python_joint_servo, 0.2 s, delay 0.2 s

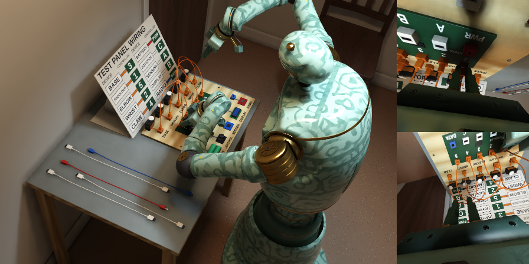R joints 129 56 -110 124 106 -89 95, 515 -238 252, 41 0 -91, 1 100 0, 20. L joints 66 5 -85 98 56 -116 125, 501 -47 46, 60 1 -80, -1 100 1, 12. Torso joints 230. Base. Camera 45 1099 1433, 21 -62 -76, -90 -42 9
right.servo_j([2.247, 0.976, -1.913, 2.162, 1.854, -1.546, 1.666])
right.gripper.move(0.020)
left.servo_j([1.155, 0.085, -1.489, 1.708, 0.978, -2.031, 2.187])
left.gripper.move(0.012)
torso.move(0.230)
base.move(0.000, 0.000, 0.000)

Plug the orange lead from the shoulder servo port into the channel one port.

right.servo_j([2.249, 0.976, -1.913, 2.161, 1.856, -1.547, 1.666])
left.servo_j([1.155, 0.080, -1.485, 1.701, 0.991, -2.036, 2.184])
left.gripper.move(0.027)
